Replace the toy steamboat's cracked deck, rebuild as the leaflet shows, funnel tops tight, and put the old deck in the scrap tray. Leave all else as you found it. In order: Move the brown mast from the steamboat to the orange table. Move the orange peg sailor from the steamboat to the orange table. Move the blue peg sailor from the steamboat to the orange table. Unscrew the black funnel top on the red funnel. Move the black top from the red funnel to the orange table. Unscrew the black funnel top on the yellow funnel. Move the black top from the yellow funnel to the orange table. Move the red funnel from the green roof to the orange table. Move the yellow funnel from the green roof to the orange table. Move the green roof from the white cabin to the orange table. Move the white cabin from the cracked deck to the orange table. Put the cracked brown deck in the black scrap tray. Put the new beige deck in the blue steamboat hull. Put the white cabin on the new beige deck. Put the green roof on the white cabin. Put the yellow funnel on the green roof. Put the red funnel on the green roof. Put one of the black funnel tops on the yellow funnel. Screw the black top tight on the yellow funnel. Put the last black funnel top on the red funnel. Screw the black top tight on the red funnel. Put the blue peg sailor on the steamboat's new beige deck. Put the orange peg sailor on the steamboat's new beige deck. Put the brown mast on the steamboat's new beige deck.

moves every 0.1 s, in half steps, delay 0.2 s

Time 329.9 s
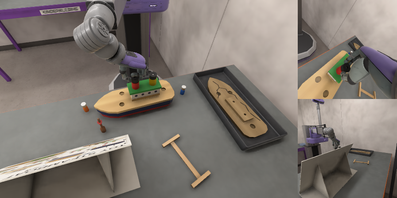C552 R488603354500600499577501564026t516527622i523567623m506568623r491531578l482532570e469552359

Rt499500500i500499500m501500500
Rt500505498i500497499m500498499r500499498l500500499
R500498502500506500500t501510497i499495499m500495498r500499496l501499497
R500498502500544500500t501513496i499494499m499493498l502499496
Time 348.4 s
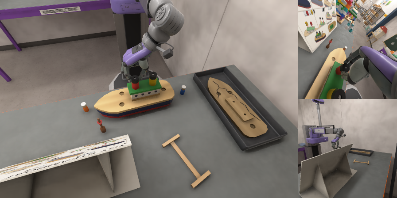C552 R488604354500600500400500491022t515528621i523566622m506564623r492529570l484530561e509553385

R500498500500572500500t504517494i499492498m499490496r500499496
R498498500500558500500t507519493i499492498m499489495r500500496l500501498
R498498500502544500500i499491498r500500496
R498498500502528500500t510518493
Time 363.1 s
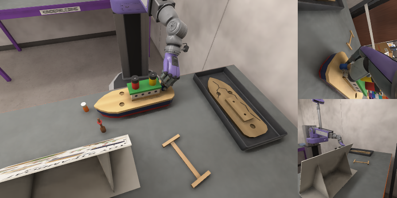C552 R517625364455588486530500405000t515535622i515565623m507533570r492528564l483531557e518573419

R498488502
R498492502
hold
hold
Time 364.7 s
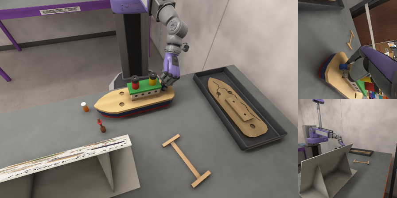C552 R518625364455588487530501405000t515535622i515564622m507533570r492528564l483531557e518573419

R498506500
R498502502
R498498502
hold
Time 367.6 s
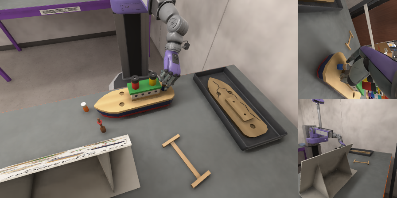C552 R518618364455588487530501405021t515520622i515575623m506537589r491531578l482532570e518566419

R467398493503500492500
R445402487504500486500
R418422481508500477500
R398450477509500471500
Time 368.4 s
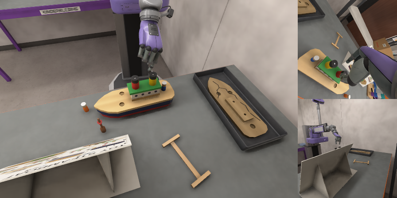C552 R494592359478597494530501405021t515520622i515575623m506536587r491531578l482532570e486543411

R387540474509500469500
R389546474511502469500
R391548474511502469500
R390550476509500469500
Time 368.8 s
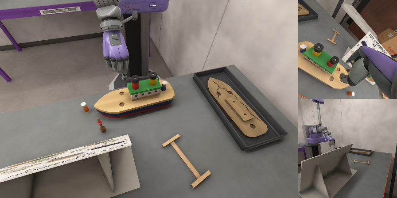C552 R472599354500600500530500405021t515520622i515575623m506536587r491531578l482532570e460549403

R392552477509500471500
R392556477509500471500
R397562475509500471500
R402564478508502473500
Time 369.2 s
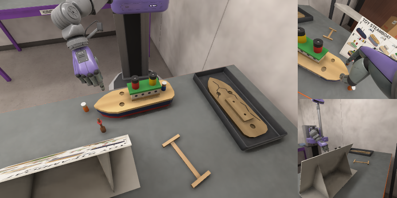C552 R451609349522597507530500405021t515520622i515575623m506536587r491531578l482532570e433560394

R420566481507502479500
R441564486507500485500
R468550495503500492500
R488532500
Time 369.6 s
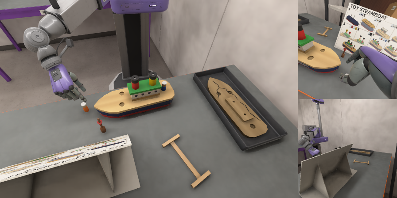C552 R434622345538592512530500405021t515520622i515575623m506536587r491531578l482532570e413575386

hold
R502502500
hold
hold
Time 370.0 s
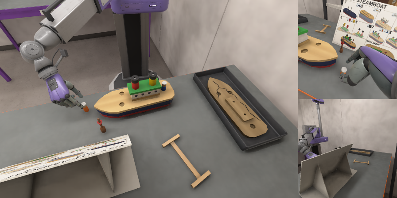C552 R431628345540591513530500405021t515520622i515575623m506536587r491531578l482532570e411579386

R500498502
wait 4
R502498502
hold
R502498500
R502498500
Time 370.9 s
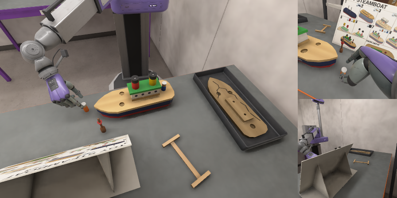C552 R431628345540591513530500404021t515520622i515575623m506536587r491531578l482532570e411579386

hold
hold
R500512500
R502528500
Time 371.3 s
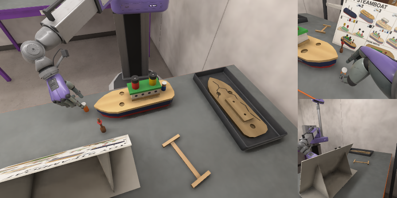C552 R432628345540591513530500404021t515520622i515575623m506536587r491531578l482532570e411579386

R502540500
R502544502
R500538502
R500530502t500502500i500494500
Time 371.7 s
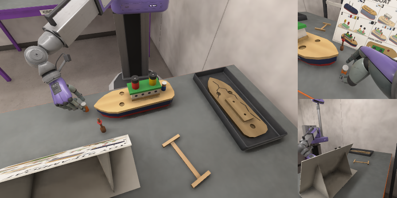C552 R432635344540591513530500404021t515520622i515575623m506536587r491531578l482532570e411585385

R500516500t500505500i500490500
R500506500t500509500
Rt500511500i501493499
Rt500510500i501494499
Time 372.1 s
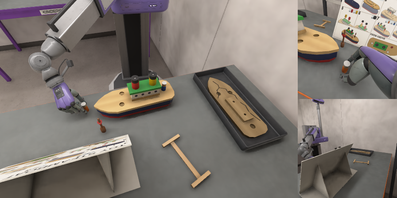C552 R432639344540591513530500404012t515524622i515567623m506536587r491531578l482532570e411589385

Rt500501499m500500499l501500500
Rt501503498i501492499m500499496r500499496l501500498
Rt501507496i501488497m500498496l501499496
Rt501509497i501490498m500498496r500499496l501499496
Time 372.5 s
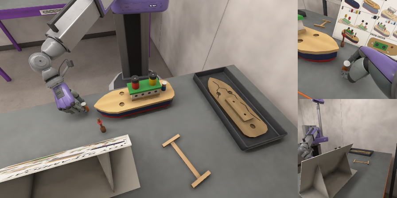C552 R432639344540591513530500404005t515530622i516562622m506536586r491531578l482532569e411589385

Rt501512496i502490497m500498496r500499496l502499496
Rm501498496r500499496l502500496
Ri502489497m501499496r500499496l501500496
Rm501499496r500499496l501499496
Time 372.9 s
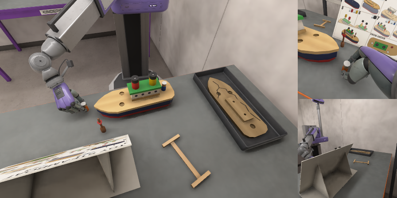C552 R432639344540591513530500404002t515530621i517561622m506534580r491530574l484531564e411589385

Rt501511497m500499496r500499496l500499496
Ri501489497m500499496r500499496l500500497
Rm500499496r500499496
R500488502m500499496r500500496l500501499
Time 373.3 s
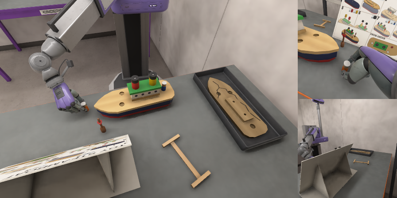C552 R432639344540591513530500404001t515531621i517561622m507532576r492528569l484530559e411589385

R502466502
R509438506m500500497r500500497l500500499
R521410507
R542402515m500501498r500500497
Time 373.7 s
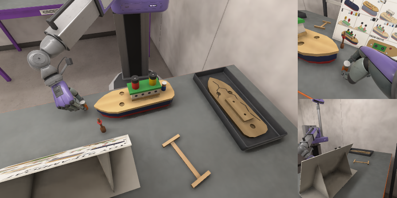C552 R432633345540591513530500404001t515531621i516561622m507532572r492528566l483531557e412583386

R567410523
R590434531
R604462533
R612486536
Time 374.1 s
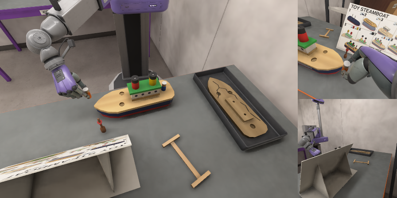C552 R444616348540591512529500404001t515531621i516561622m507533570r492528565l483531556e423569390

R614502537
R598516534
R571528524
R538534514
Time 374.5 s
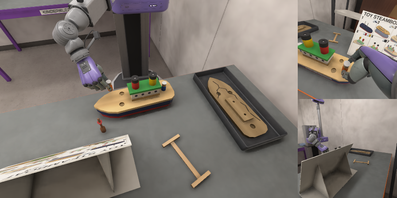C552 R466616355540591513530500404001t515531621i516561622m507533570r492528565l483531556e442568398

R515528507
R504520503
hold
hold
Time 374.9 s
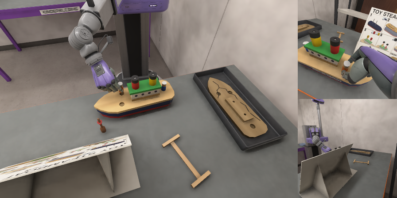C552 R472622357540591513530500404001t515531621i516561622m507533570r492528565l483531556e446573400

R498498502
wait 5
R500502500
R498504500498498498500
R498508500
R498510502500500500500
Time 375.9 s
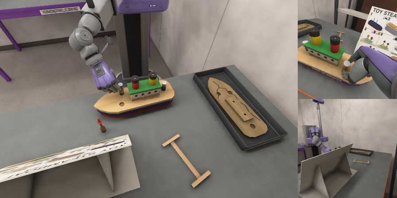C552 R471623356540591513530500405001t515531621i516561622m507533570r492528565l483531556e446574399

R500510502
R500510502
R500510502
R500508502
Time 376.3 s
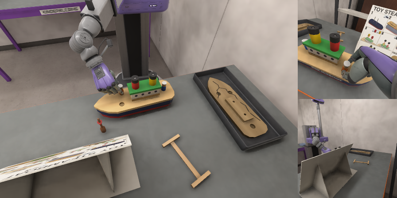C552 R471625356541591513530500405001t515531621i516561622m507533570r492528565l483531556e446576399

hold
hold
hold
R500500500t501505499i501494499
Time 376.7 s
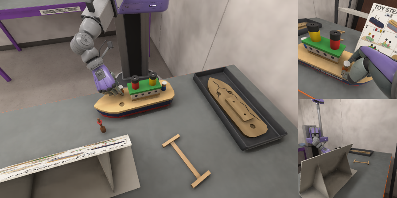C552 R471626356541591513530500405002t516530621i516561622m507533570r492528565l483531556e446577399

R500502500t500499500i500499500r500500499
Ri500501500r500500501
Rr499500500
Rt500499500i500501500r500500499
Ri500502500r500500499
Rt500494500i500506500m500500501r501500500
Rt499490500i499511500m500500506r500500503l500500505
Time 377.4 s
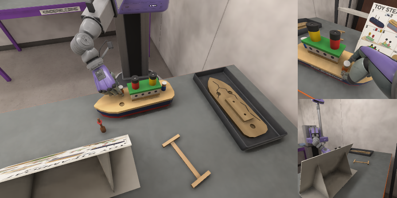C552 R471627356541591513530500405004t516529621i516562622m507533570r492528565l483531556e446577399

Rt499488500m500500509r500502508l500499507
Rt499489501i499507501m499502508r499502508l499501508
Rt499492501m499501505l500501505
R500488502t500498501m500501503r500501503l500501503
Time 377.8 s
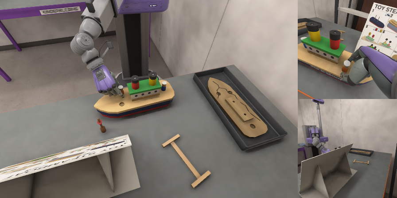C552 R471627356541591513530500405017t515521621i515573622m507532577r492529571l483530561e446577399

R500470502t500503500m500501503r500501503l500501502
R498452502t500505500m500501503r500501503l500501502
R498440502m500501503l500501505
R492438485m500501503l500501505
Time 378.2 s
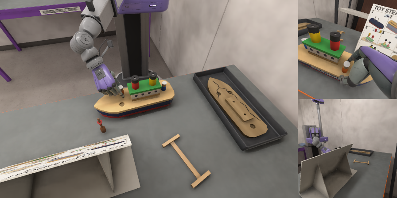C552 R471623356540591513530500405022t515517622i515575623m507534581r492531576l482531566e446573400

R479444454m500501503r500500501
R466458422i500501500m500501503
R457476402m500501503
R454490395
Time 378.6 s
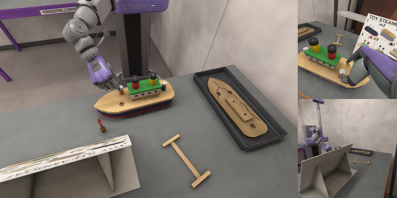C552 R469612351540591513530500405020t515520622i515574623m507535584r491531578l482532570e442564392

R452498393
R455508402
R463522417
R474530445
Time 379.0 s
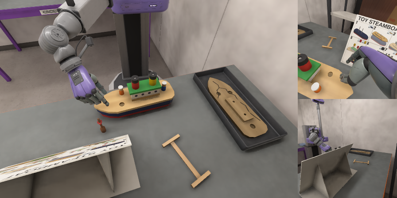C552 R459610330541590513530500405021t515520622i515575623m507536587r491531579l482532570e433564370

R488528474
R497518495
hold
hold
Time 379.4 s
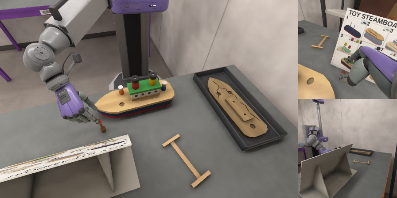C552 R455616320541590513530500405021t515520622i515575623m507536587r491531579l482532570e430569363

hold
R500500502
hold
R500498502
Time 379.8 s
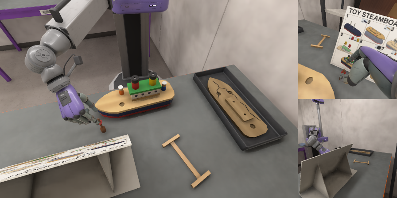C552 R455616320541591513530500405021t515520622i515575623m507536587r491531579l482532570e430569363

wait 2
R500516500
R502536500
R502558500
R500572502
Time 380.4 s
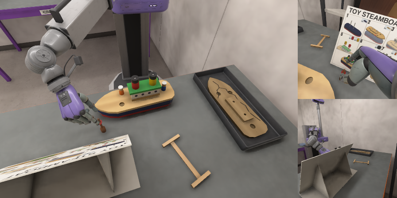C552 R455619320541591513530500405021t515520622i515575623m507536587r491531579l482532570e430572363

R500576502
R500568502
R500552502
R500536502t500502500i500491499
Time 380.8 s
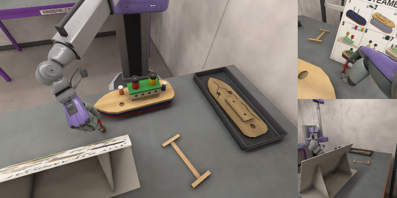C552 R455633320541590513530500405021t515520622i515575623m507536587r491531579l482532570e430585362

R500518502t500505500i500488499
Rt500508500i500490499
R500500502t500511500i500497500
Rt500510500i500498500
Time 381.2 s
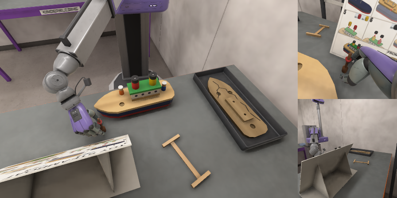C552 R455640320541590513530500405013t515523622i515566623m507536587r491531579l482532570e430589362

Rt500504500
Rt500503500i500497500
Rt500503499m500500499r500500499
Rt501508497i501493499m500499497r500499496l501499498
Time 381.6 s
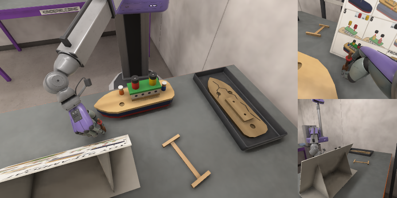C552 R455640320541591513530500405004t515531622i515564623m507536587r491531579l482532570e430589362

Rt502512495i502489497m500498496l501499496
Rt501511496m500498496r500499496
Rt501512496i502487497m500498496r500499496l502499496
Rm500498496r500499496l501500496
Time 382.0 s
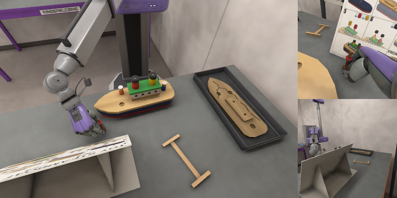C552 R455640320541591513530500405001t515533621i516563622m507535584r492530576l483531567e430589362

Rm500499496r500499496
Rm500499496r500499496l501499496
Rm500499496r500499496l501500496
R500486502m500499496r500499496
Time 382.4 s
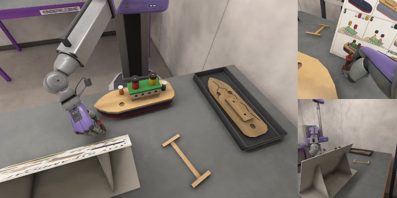C552 R455640320541591513530500405000t515533621i516563622m507533579r492529572l483531563e430589362

R500466502t502512496m500499496r500499496l500500498
R507438509500498500500m500499496r500499496l500500498
R515410521500492500500
R530400539500484500500m500500497r500500497
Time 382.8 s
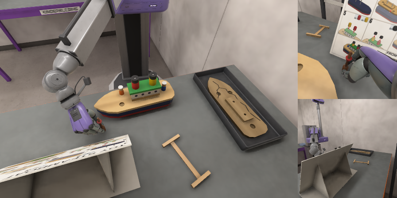C552 R455636320541591513530500405000t515533621i516563622m507532574r492528568l484531559e430584363

R545410560500478500500
R561434577500472500500
R569462588502466500500m500501498r500501498
R563492577502468498500
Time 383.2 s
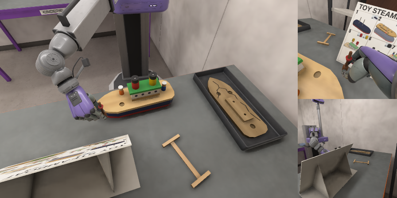C552 R462618328538591517540500409000t515533621i516563622m507532571r492528566l483531557e436569370

R540526551502480498500
R520540526500490498500
R507536509
R501522504
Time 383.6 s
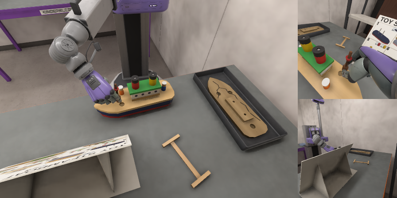C552 R472618341535591523555500417000t515533621i516563622m507532570r492529565l483531557e442571375

hold
hold
hold
hold
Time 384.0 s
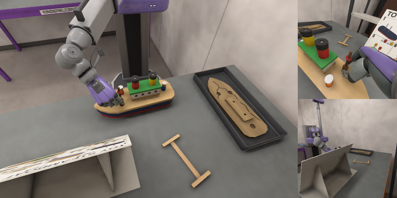C552 R473622342535591524556500417000t515533621i516563622m507532570r492529565l483531557e443574375

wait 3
R500500500
R500502500500498500500
R500506500
R500508500
R500510502
R500510502t503512496r500500497
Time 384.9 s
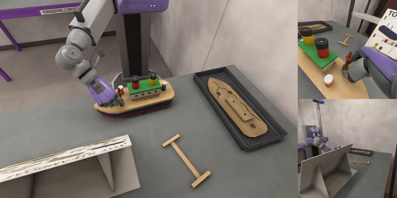C552 R473624342535591524557500418000t515533621i516563622m507532570r492529565l483531557e442575375

R500510502
R500510502
R500508502
hold
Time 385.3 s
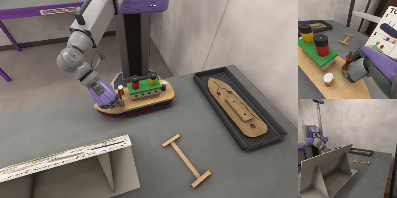C552 R473626342535591524557500418000t516533622i516563622m507532570r492528564l483531557e443577375

R500498502
hold
hold
hold
hold
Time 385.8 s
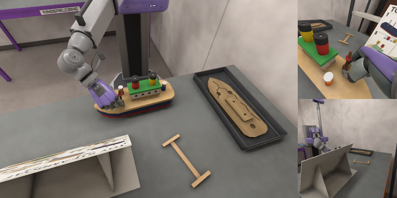C552 R473626342535591524557500418000t516533622i516563622m507532570r492528564l483531557e443577375

hold
R500500500t501510497i501491498r499500499
Rt500504499i500496499r500500499l500500501
Rt500499500i500501500r501500500l501500500
Rr501500500l501500500
Rt500499500i500501500r500500499l501500500
R498500502t500499500i500501500r499500500l499500500
